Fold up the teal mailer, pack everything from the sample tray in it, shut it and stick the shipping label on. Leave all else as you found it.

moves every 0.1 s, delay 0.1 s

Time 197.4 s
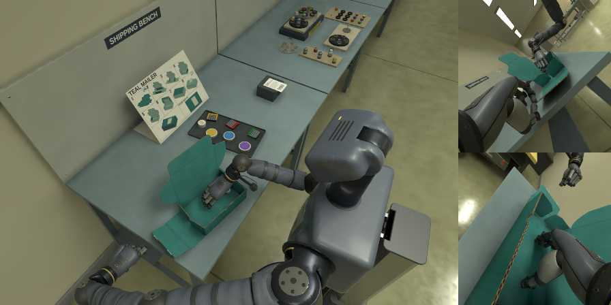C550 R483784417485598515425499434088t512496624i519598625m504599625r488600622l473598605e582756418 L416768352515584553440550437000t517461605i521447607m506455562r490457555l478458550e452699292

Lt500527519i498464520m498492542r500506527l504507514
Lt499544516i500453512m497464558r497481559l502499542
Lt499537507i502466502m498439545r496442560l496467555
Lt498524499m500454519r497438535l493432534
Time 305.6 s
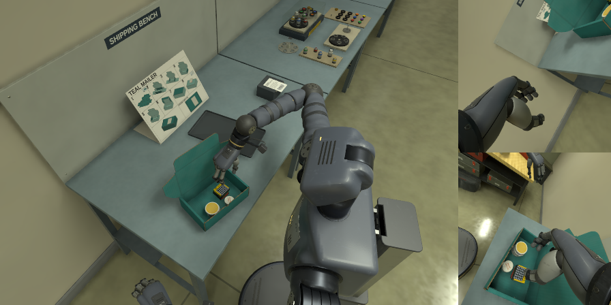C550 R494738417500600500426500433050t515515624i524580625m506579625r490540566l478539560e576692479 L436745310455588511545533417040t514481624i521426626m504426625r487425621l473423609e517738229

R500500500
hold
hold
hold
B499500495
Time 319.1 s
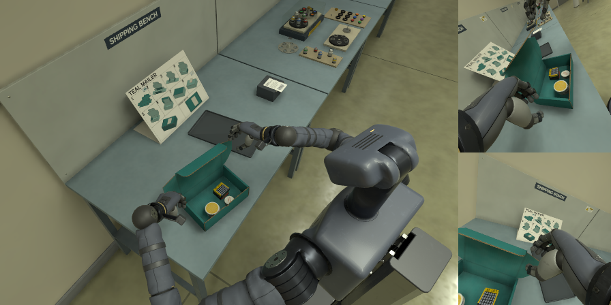C550 R503718444454589497440471574030t515525624i521569626m504570625r487570622l472572609e604726453 L450742382520597510489513401029t515476624i521431625m504431625r487430621l473428609e462725285

R492515536474494492500 L487470497500472487500
R485519531481496495500 L485471500499472487500
R483520525489497497500 L484474506499471487500
R485518521495499499500 L484479513499471488500
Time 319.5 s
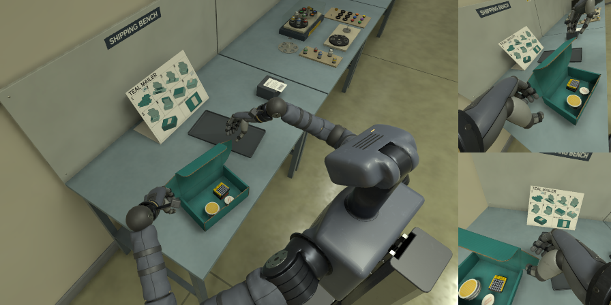C550 R498725457463587467433499574030t515525624i521569626m504570625r487570622l472572609e603725454 L444729383532592521534509407030t515476625i521431625m504431626r487430621l473428609e460721282

R490513515 L486486521500473488500
R496506506 L488495527500475489500
L489502530500481492500
R500500500 L490505531500491496500
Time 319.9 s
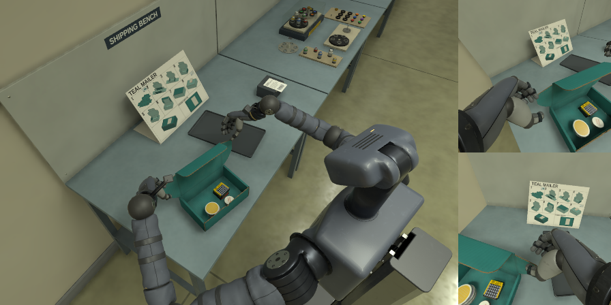C550 R496729461463586466433500574030t515525624i521569626m504570625r487570622l472572609e601726453 L439726395537587533566500425030t515476625i521431625m504431626r487430621l473428609e458722292

L492506529
L493506525
L495504517
L499502507
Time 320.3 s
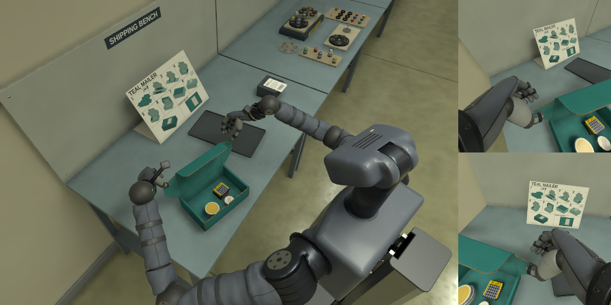C550 R495729461463586466433500574030t515525624i521569626m504570625r487570622l472572609e601726453 L435728406537586533567499426030t515476625i521431625m504431626r487430621l473428609e457723303

L500500501
hold
hold
hold
hold
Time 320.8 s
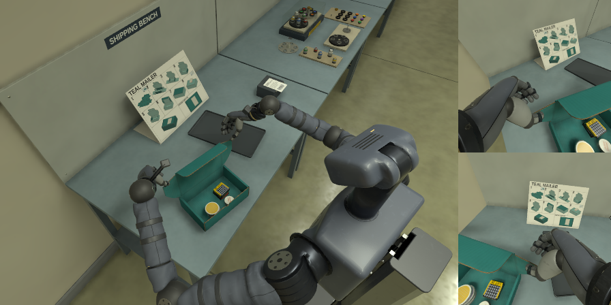C550 R495729461463586466433500574030t515525624i521569626m504570625r487570622l472572609e601726453 L435728406537587534567500426030t515476625i521431625m504431626r487430621l473428609e458723304

R502499499
hold
hold
hold
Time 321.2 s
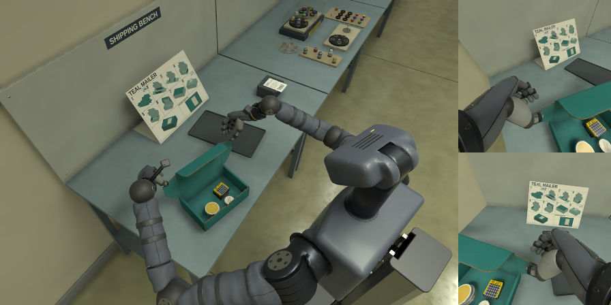C550 R496728461463586466433500574030t515525624i521569626m504570625r487570622l472572609e602726453 L435728406537587534567500426030t515476625i521431625m504431626r487430621l473428609e458723303

R498511497t500502500i500498500m500498500r500498500l500498500 L503511501t500498500i500502500m500502500r500502500l500502500
R496522494t500506499i500496499m500499500r500496500l500496500 L507522503t500493498m500502499r500504500l500504500
R495526493t500503500i500496500m500498500r500497500 L508527504t500496500i500503500m500503500r500502500l500503500
R496524494t501508498i500494499m500498500r500498500 L507524503t501491498i500504499m500503499r500502500l500502500
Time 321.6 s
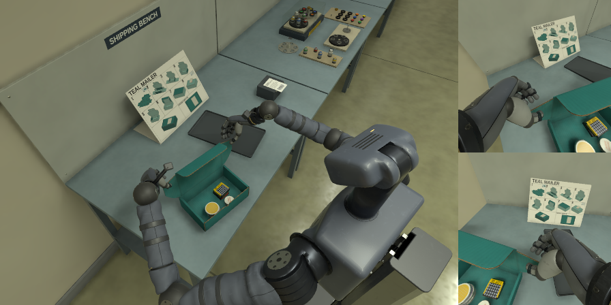C550 R494736459463586466433500574023t515529624i521566625m504568625r487566622l472569609e602729451 L438736407537587534567500426023t515471624i521433625m504433625r487433621l473431609e460727302

R498516496t502520494i500489497m500494499 L504515502t502482494i500509497m500505498
Rt500502500i500498500m500499500 Lt500497500i500502500m500501500
Rt499492502i500505501m500500501 L501500500t499508502i500497501m500499501
Rt499491504i500503502m500497501r500496500l500496500 Lt499508504i500498502m500501502r500503500l500504500
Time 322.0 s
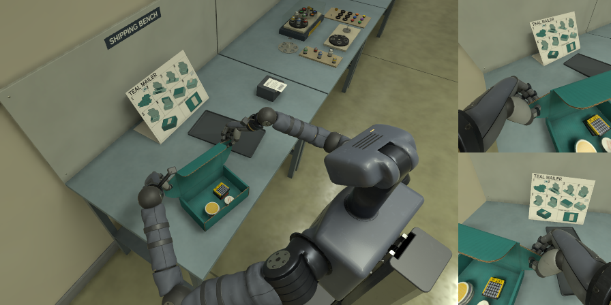C550 R494740458463586466433500574014t516535623i521562625m504565625r487566621l472568609e603731450 L439740407537587534567500426013t515465623i521437625m504436625r487434621l473432609e461728302

Rt500507498i500495499m500497499 Lt500501500m500501500r500504500
Rt500501501i500498500m500497500 Lt501485495i500507498m500504498
Lt499500500i500502500m500502500
Rt500499502i500499501m500497501r500496500l500496500 Lt499502502i500503501m500503501r500503500l500504500
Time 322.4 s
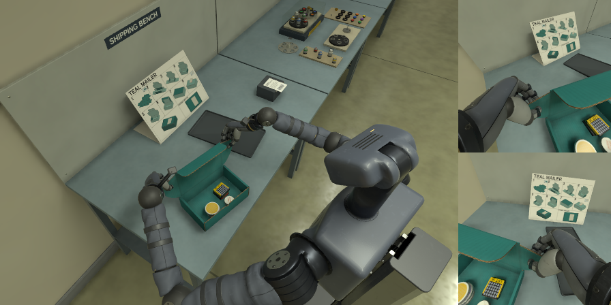C550 R494740458463586466433500574013t515534624i521561625m504562625r488562621l473564609e603731450 L439740407537587534567500426006t515460622i521440624m504439624r487438621l473435609e461728302

Rt500504499i500498500m500499500 Lt500504503i500502501m500503501r500504500
Rt501517494i500491497m500495498 Lt501497499i500502499m500501499
Rt500501500i500499500m500498500 Lt502485495i500508497m500505498
Rt500499501i500498500m500496500r500496500l500496500 Lt500497500i500504500m500504500r500503500l500504500
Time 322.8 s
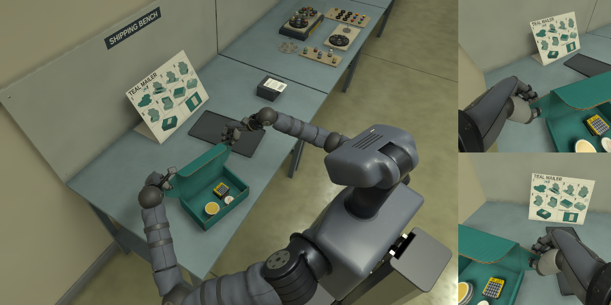C550 R494740458463586466433500574001t515541623i521557625m504558625r488558621l473561609e603731450 L439740407537587534567500426002t516460623i521443624m504442624r487441621l473439609e461728302

Rt500494502i500503501m500496501r500495500l500495500 Lt499503502i500497501r500504500l500505500
Rm500495500r500495500l500495500 Lt500499500i500501500m500499500r500505500
Rt500497500m500495500r500496500l500495500 Lt502481492i499511496m500505498l500503500
Rt500508498i500495499m500499499l500497500 Lt504467483i499519492m500509496r500504500l500503500
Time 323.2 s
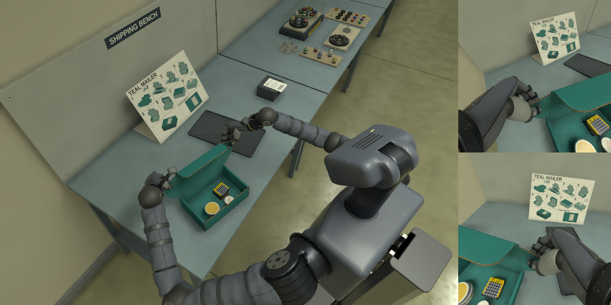C550 R494740458463586466433500574006t515536624i521560626m504553626r487553622l472555609e603731450 L439740407537587534567500426000t515459623i521445625m504444624r487445622l473444609e461728302

Rt502524491i499487496m500496497 Lt505465480i499519491m500510495r501506497
Rt505535482i499481492m500492495 Li498519491r501507497l500502500
Rt505534481i499483492m500489494r501492496
Ri498482491m501488493l500499500 L500500499500499500500i500520490r501504498
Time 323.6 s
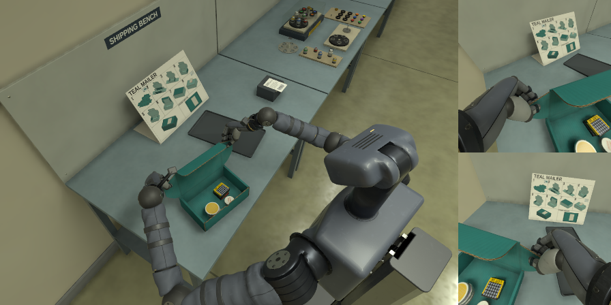C550 R494740458463587466433500574000t516542623i524554624m503553625r487552622l473553609e603731450 L439740407537587534567500426000t516457623i521445625m503446624r487447621l473447609e461728302

R502499497500505500500 L502500498500494500500r501505498
R503499495500510500500t502534481m501490495 L504500496500488500500
R504499494500513500500i495482491 L506500495500484500500
R504499494500516500500 L506500495499484500500
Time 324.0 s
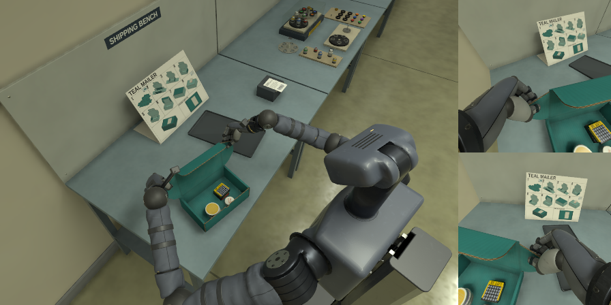C550 R495740457459586471443500582000t517542623i523554624m504553625r487551621l473552609e603733449 L440740406531586540578500437000t515457623i519445625m503446624r488447621l473447609e462730299

R504500494500517499500 L505500496499484500500
R503500495500517499500e492504496 L505500497500483500500
R503500495500517500500 L505500497500483500500t504468481
R503500494500517500500 L506501497500484499500
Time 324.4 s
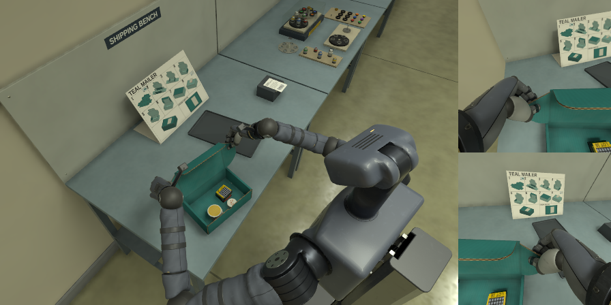C550 R496740455453587483465500594000t516542623i519554624m503553625r487551621l473552609e599736446 L442740405520587546591501459000t515457623i519445625m503446624r487447621l473447609e463733300

R502500494500517500500 L506501498500484499500
R502500494500517500500 L506501498499484499500
R501500494499518500500 L506501499499483499500
R500501494499517500500 L506502499500484500500
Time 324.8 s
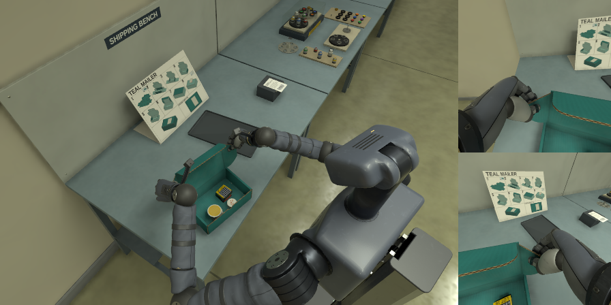C550 R497740452450586495490500600000t516542623i519554624m503553625r487551621l473552609e593738442 L444739404509587549598500482000t515457623i519446625m503445624r487446622l473447609e466736304

R500501492500510500500t502533481m502489494 L508502500500490500500
R499502489 L511502500
R498502485 L516503501
R497503481t501525487i501485493m500492496r501497499e493501495 L520504502t503476488i501516493m501507497r501504498
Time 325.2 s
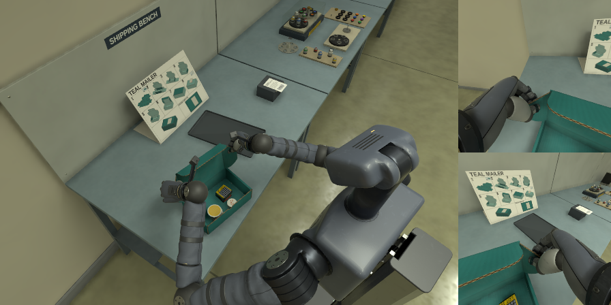C550 R497740448450587501500499600000t516543623i518555624m505552624r487548620l473552609e589739440 L448739403503587550600501491000t515456622i519444625m503446623r488448621l473447609e467738307

R494504479t500508497i501494498m500497499r500501500 L521505505t501492497i501507498m501502500r500499500
R492505479t499499500i501499499m500501500r499505502l500501500 L522505508t499501500i500502499m500498500r499496502l500499500
R493507480501498502500t498498500i501498499m500501500 L521507508502502501500m500497501
R495509480504498505500 L520510505505503504500m499499501r500498501e507508492
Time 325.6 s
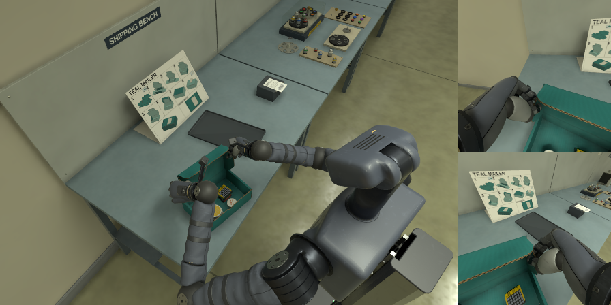C550 R496740441448586503501497600003t519540623i517563626m505554625r487551621l473553609e586740437 L456739404501586551600503493003t518460623i518437626m503445623r487446622l473447609e469740308

R501512480507498507500r500501500 L518513499508503506500t497502501i503504499m501497502l500497500e509510480
R507514481509497509500t497502500i504493499r501502500l500502500 L518515493509503508500t498496499i504510497m501499500r500501500l500499500e512511471
R512518480510497510500t497509497i504488497m500498499 L519519488510503509500t499489496i503515496m501501499
R516523480510497510500t498516494i503484495m500496498 L519523484512503510500t498485494i502518495m500503498
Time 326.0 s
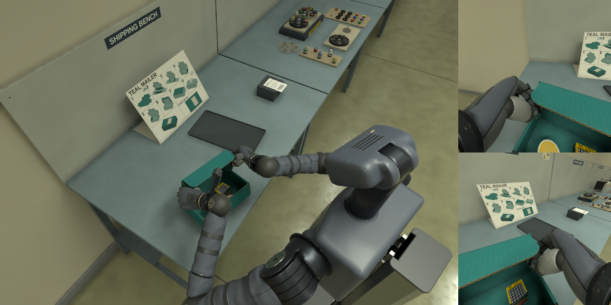C550 R500744435438577516504483598006t519540624i518569627m505554625r488553621l473554609e594746435 L461744400490577563598517495006t519459623i519432627m504444624r487447622l473445609e474745296

R516528482511497511500e536514495 L518528483512503510500t498485494i501520495m500503499
R515531484512497512500t498512495e536511495 L515531484512503510500t499485494i501521494m500503499
R512531488510497510500t499514494i501481494m500495498 L511532488510503509500m500503499
R508528492507497507500t500516493 L508529493508503508500i500519494
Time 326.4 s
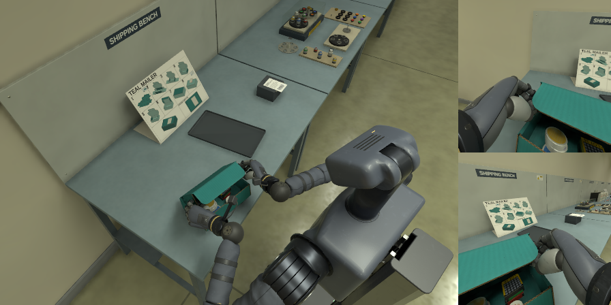C550 R507755429427562528507466594002t518543623i520566626m504553624r488553621l473555609e608752432 L466754391479562576594534499001t518457623i521434627m504446623r487447622l473445609e485747277

R503518495504497504500t500517492i500482494m500494497 L506519498t500488495i499517495
Rt500517493 Lt500490496i499516496m500501500
Rt500516493i500483495 Lt499491497i499515496
Lt499492497i500514496m501500500
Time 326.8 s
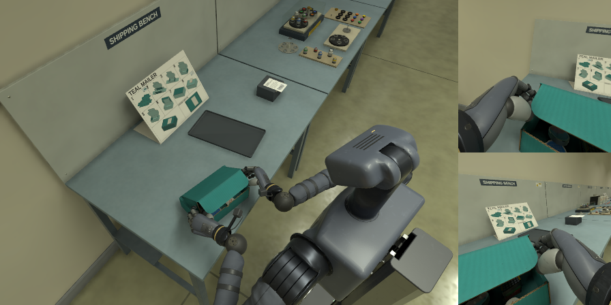C550 R508759428424557530508462592001t519543623i519564625m504553624r488553621l473555609e612753430 L467758390477558578593537500001t518457623i520435627m504447624r487447622l473445609e488748274

Rt500515494i501485496 L501503503t499493497i500513496
Rt500513494i500486496m501496498 Lt499495498i500511497m500499500
Rt499512495 Lt499496498
Rt499511495i500487496 Lt500498499i500505499
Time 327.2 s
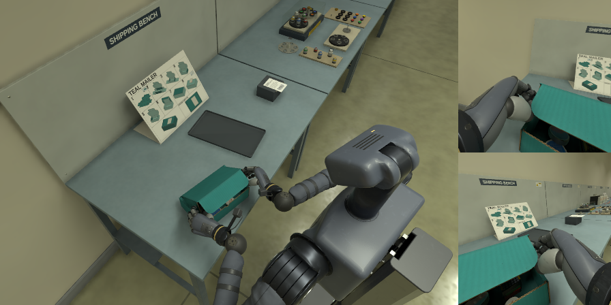C550 R508759428424558530508462592000t519543623i520564626m504552624r488553621l473555609e612753430 L467758390477558578593537499002t518459623i520436626m504446624r487447622l473445609e488748274

Rt499510496m500497499 Lt500499500i500499500r500499500l500499500
Lt500501500i500498500m500498500r500498500l500498500
Lt500503500i500497500m501497500r500496500l500496500
Li500498500m501497500
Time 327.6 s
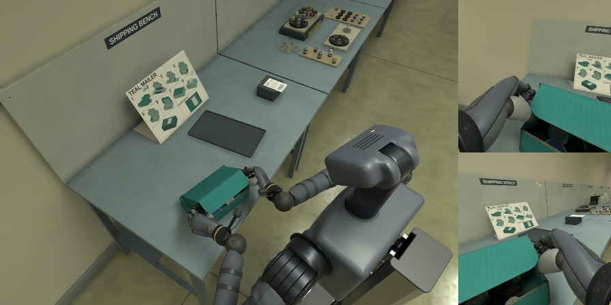C550 R508759428424558530508463592000t520543623i520564626m504552624r488553621l473555609e612753430 L467759391478558578593537499006t518460623i520432627m504444624r487445622l473443609e488748274

Lm500498500
hold
hold
L502500497e497496497
L505496491i501501499e497493491
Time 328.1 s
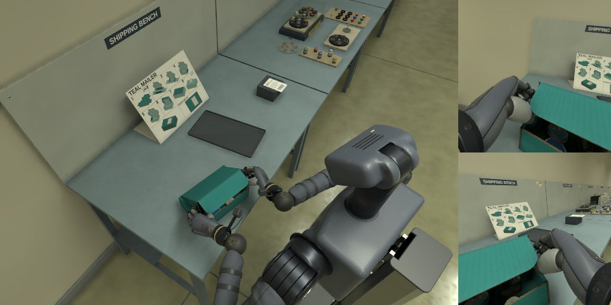C550 R508759428424558530508463592000t520543623i520564626m504552624r488553621l473555609e612753430 L467759391478558578593537499010t518462623i519430627m504443624r487443622l473441609e487747273

Rt499509497 L504494486500501500500i501502499e497490486
Ri500489497 L501493482t500501500i501501499m500499500r500499500l500499500e496486482
L495495480t499504500m500498500r500497500l500497500e494481480
L486497480i500501501r500497500l500497500e491476479
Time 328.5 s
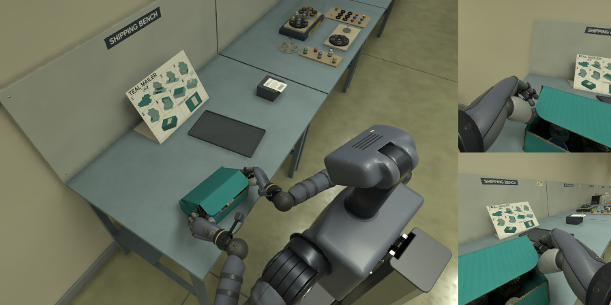C550 R508759428424558529507463593000t521542623i520561625m504550623r488553621l473555609e611753430 L469756384479558579593537498014t520466624i520432626m504442624r487442622l473441609e486741266

Rt498509497i500493498m500502501 L481499480t496502499i500502500m500496501r500493500l500493500e489473480
Rt497506498i500494499 L481499481t497504500i500503499m500496501
Rt498505498i500495499 L488492485499500500500t498512501i500495499m500488501r500490500l500488500
Rt497504498m500501500 L498481492498501501500t499518501i500485500m500481501r500485500l500485500
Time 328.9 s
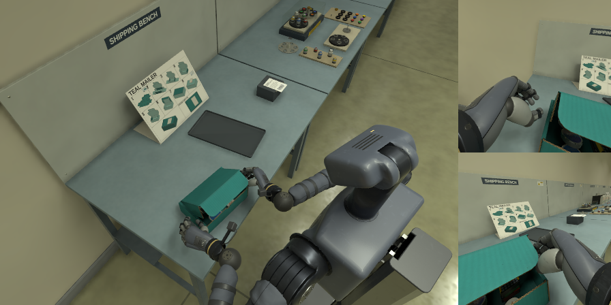C550 R508759428424558529507463593000t521542623i520561626m504552624r488553621l473555609e611753431 L461755375479558578593537498019t516470624i520434625m504437624r487435622l473433609e481730258

Rt497502499i501496498m500501500 L497471506492504503500t499519500i500483500m500481500r501487500l500482500
Rt497501500i501497499m500502501 L489464522482510506500m500488500r500488500
Rt497503499m500501501 L497467535476514509500t500506500r500492499
Rt498507498i500494499m500499500 L516478541474515509500
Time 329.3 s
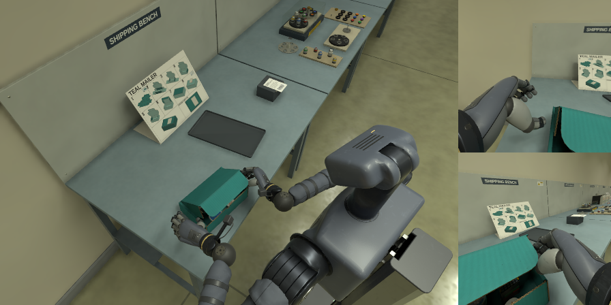C550 R508759428424558529507463593001t521541624i521561625m504553625r488553621l473555609e611753431 L458742380482571569589541481058t515490624i521416625m504417625r488419622l473413610e470725267

Rt498508497 L533488539474515509500r500498500
Rr500499500l500499500 L542493534474515510500
Rt497503499i500493498 L546498528475516509500
Rt497499500i500493498m500501500 L548502524476515508500e496507572
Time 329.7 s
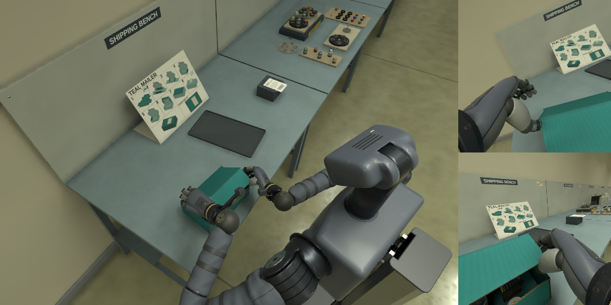C550 R508759429424558529507463592000t521545622i521567627m504552624r488553621l473554609e612752431 L472738394482590540574539446057t500488622i521416625m504416625r487415622l473413610e465734297

Rt496497501 L539505520483510506500t518501502e501504560
Rt496497501 L527506519493504502500t522498502
Rt496502499i501486497 L517504515t529494504
Rt498507498i501484497m500499500 L510501509t535491505
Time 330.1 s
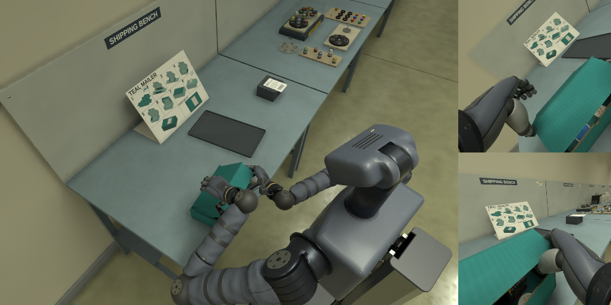C550 R509759430424558529507463593004t518542623i520570627m504553624r488552621l473554609e614752432 L486740400478595521562530428065t488497619i521416625m504416625r487415622l473413610e465735315

Rt498509497i500483496m500498499 Lt540489505
Rt499509496i500482495 Lt542486504
Rt499506497i501483496 Lt544484503
Lt545482503
